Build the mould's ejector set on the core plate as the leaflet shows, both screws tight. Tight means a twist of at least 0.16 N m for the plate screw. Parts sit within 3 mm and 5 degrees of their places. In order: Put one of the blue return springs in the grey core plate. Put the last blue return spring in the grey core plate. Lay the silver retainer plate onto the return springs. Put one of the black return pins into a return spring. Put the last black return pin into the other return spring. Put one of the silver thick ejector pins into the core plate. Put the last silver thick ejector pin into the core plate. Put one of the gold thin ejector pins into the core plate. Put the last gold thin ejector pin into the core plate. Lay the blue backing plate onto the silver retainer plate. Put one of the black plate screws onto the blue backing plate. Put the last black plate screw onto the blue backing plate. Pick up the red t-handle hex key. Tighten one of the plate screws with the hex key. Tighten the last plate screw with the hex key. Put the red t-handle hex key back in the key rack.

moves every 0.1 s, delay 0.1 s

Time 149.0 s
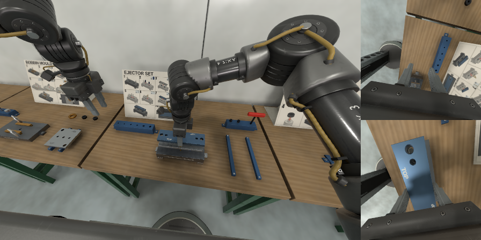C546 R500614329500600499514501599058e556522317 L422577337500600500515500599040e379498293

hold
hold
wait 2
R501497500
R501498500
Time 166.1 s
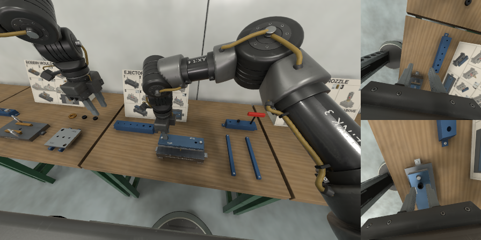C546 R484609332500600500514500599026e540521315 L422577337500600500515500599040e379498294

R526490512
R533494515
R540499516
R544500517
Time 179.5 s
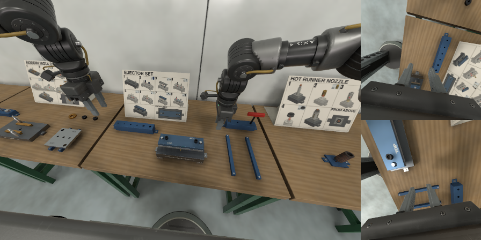C546 R544603342500600499514501599030e593515310 L422577337500600500515500599040e379498294

R546499522
R545499523501500500504
R545499523
R544498523
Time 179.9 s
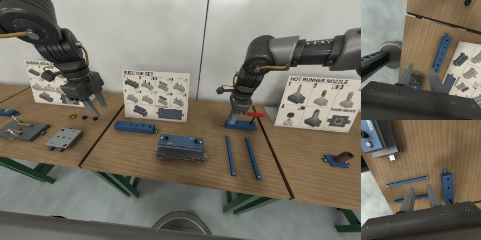C546 R562603351500600500514500599030e601515307 L422578337500600500515500599040e379498294

R544498523500500500497
R545499522
R546500523
R545500523
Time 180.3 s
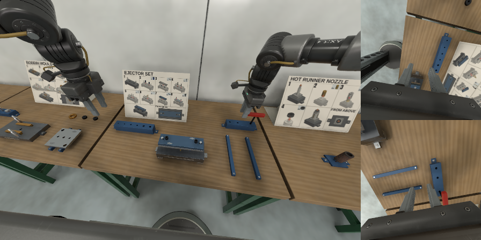C546 R579603360499600499514501599031e606517306 L422578337500600500515500599040e379498294

R544499522
R541499520
R536502518
R530507515501500499503
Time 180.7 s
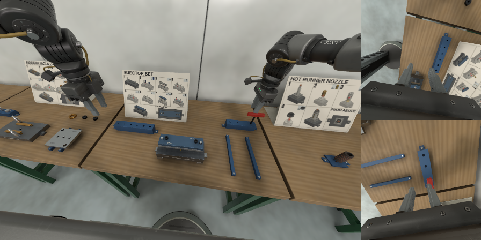C546 R594603367499600499514501599031e605519307 L422577337500600500515500599040e379498294

R521513510
R512516506
R505515502
R502510501
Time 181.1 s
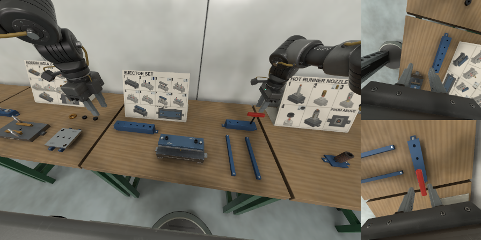C546 R605607372500600500513500599034e603524310 L422578337500600500515500599040e379498294

R500505500
hold
R500500500
hold
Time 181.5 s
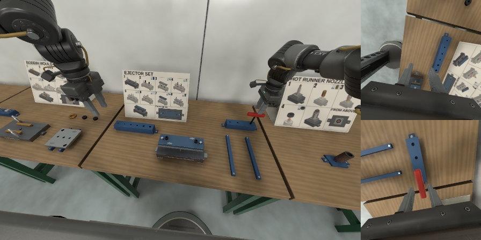C546 R606610373500600500514500599034e604526311 L422577337500600500515500599040e379498294

hold
R500502500500501500503
R500506499500501500497
R500511499
R500515499500500500493
R500517500
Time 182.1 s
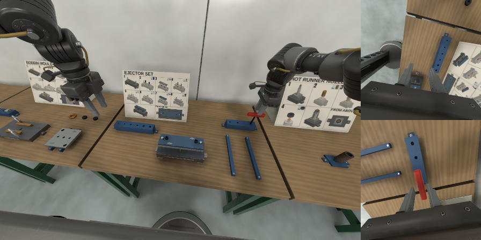C546 R606612373500600500514500599030e604527311 L422578337500600500515500599040e379498294

R500518499
R499517499e503514502
R499517499500499500496
R500514499
